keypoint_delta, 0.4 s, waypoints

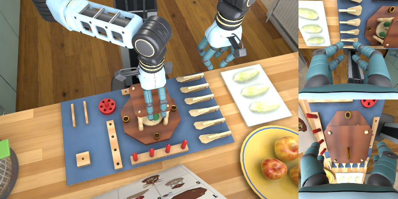R 1 568 355, -1 100 0, -24 0 97, 112, tips 18 -73 127, 19 73 127, -19 73 127, -19 -73 127. L 183 509 432, 0 100 0, -97 -1 -25, 20, tips 19 18 131, 19 -18 131, -19 -17 131, -19 18 131. Base. Camera 738, 0 86 51, 100 0 0

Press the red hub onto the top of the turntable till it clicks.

R500489500499500500499500500t500500500i500500500m500500500r500500500 L500500500496500499504500501t500500500i500500500m500500500r500500500
